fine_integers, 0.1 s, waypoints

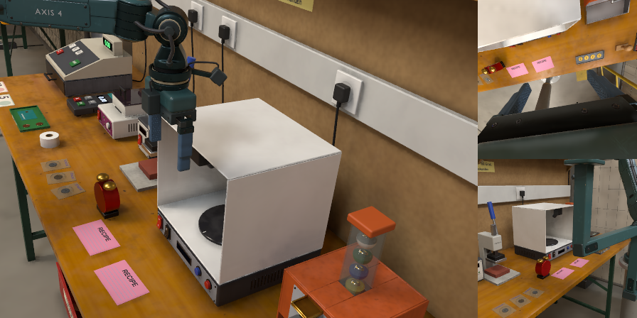R 430 -236 380, 0 0 -100, 0 -100 0, 110. Camera 91 -960 798, 49 73 -48, 85 -52 8
43002,-23596,37985,-31414,13,-26,11000

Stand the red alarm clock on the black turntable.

42680,-20248,37048,-31415,-7,-2,11000
